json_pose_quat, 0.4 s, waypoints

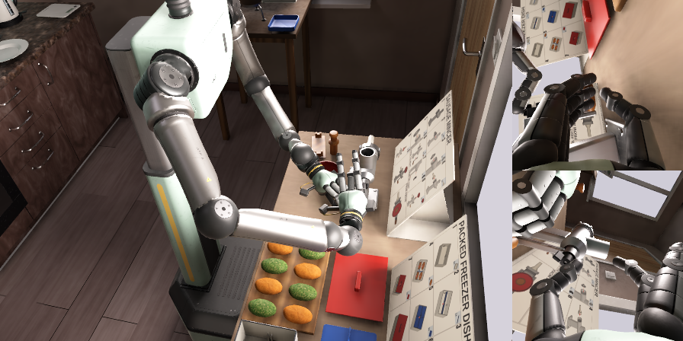R 548 -113 194, 3 100 -1, -34 2 94, 45, tips 0 -32 145, 23 101 130, 0 31 146, -23 103 129. L 514 -104 50, 70 -62 -34, -26 23 -94, 5, tips 0 13 145, 23 -11 147, 0 -11 147, -23 -11 147. Base. Camera 613 -1110 1154, -26 69 -67, 96 25 -11
{"right": {"position": [0.548, -0.113, 0.194], "rotation": [0.131, -0.115, 0.703, 0.690], "gripper": 0.045, "thumb": [0.000, -0.032, 0.145], "index": [0.023, 0.101, 0.130], "middle": [0.000, 0.031, 0.146], "ring": [-0.023, 0.103, 0.129]}, "left": {"position": [0.514, -0.104, 0.050], "rotation": [0.235, -0.335, 0.748, -0.522], "gripper": 0.005, "thumb": [0.000, 0.013, 0.145], "index": [0.023, -0.011, 0.147], "middle": [0.000, -0.011, 0.147], "ring": [-0.023, -0.011, 0.147]}, "base": [0.000, 0.000, 0.000]}

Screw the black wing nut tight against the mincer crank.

{"right": {"position": [0.567, -0.113, 0.170], "rotation": [0.133, -0.116, 0.703, 0.689], "thumb": [0.000, -0.031, 0.144], "index": [0.023, 0.103, 0.129]}, "left": {"position": [0.515, -0.104, 0.050], "gripper": 0.006}}
